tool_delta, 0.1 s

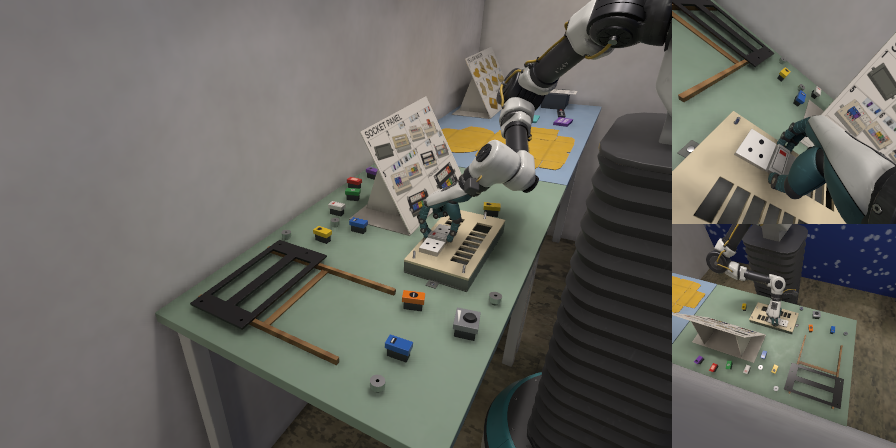R 224 539 907, -2 100 -4, -85 0 53, 39, tips 16 19 124, 24 73 125, 6 73 125, -10 43 56, -22 42 51. Base. Camera 599, -2 48 87, 100 4 0

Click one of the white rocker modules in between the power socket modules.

R500500503500500500485t503531491i498484496m500485495r500499500l501499500 B500500500
